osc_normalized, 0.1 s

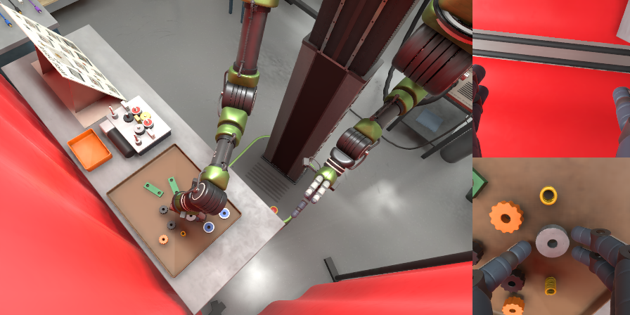R 564 -41 880, -1 1 -100, -51 86 1, 41, tips 0 -30 146, 12 29 147, -12 29 147. L 360 216 1070, 100 0 7, 7 0 -100, 126, tips 0 75 145, 12 -74 147, -12 -74 147. Base. Camera 694 193 1857, -36 -24 -90, -67 74 7

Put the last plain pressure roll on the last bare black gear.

[-0.001, -0.003, -0.008, 0.000, 0.000, 0.000, 0.34, 0.000, 0.000, 0.000, 0.000, 0.000, 0.000, 0.000, 0.000, 0.000, 0.000, 0.000, 0.000, 0.000, 0.000, 0.000, -1.00, 0.000, 0.000, 0.000, 0.000, 0.000, 0.000, 0.000, 0.000, 0.000, 0.000, 0.000, 0.000]
